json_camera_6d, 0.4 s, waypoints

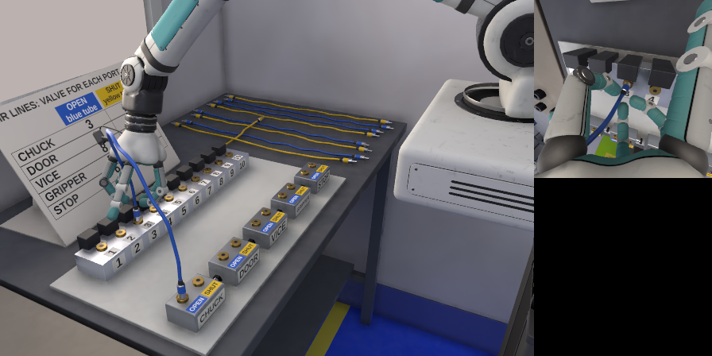R -263 52 951, -13 97 23, 96 7 25, 21, tips 0 -19 132, 112 -37 130, 10 14 132, -11 15 133, -111 -36 131. Base. Camera 1442, -1 -88 -47
{"arm": {"position": [-0.263, 0.052, 0.951], "rotation": [-0.229, -0.251, 0.940, 0.965, 0.071, 0.254], "gripper": 0.021, "thumb": [0.000, -0.019, 0.132], "index": [0.112, -0.037, 0.130], "middle": [0.010, 0.014, 0.132], "ring": [-0.011, 0.015, 0.133], "little": [-0.111, -0.036, 0.131]}, "base": [0.000, 0.000, 0.000]}

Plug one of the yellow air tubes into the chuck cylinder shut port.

{"arm": {"position": [-0.261, -0.044, 0.940], "rotation": [-0.258, -0.539, 0.801, 0.963, -0.205, 0.173], "gripper": 0.021, "thumb": [0.000, -0.018, 0.133], "index": [0.113, -0.037, 0.129], "middle": [0.011, 0.015, 0.132], "ring": [-0.011, 0.014, 0.133], "little": [-0.114, -0.037, 0.128]}, "base": [0.000, 0.000, -0.001]}
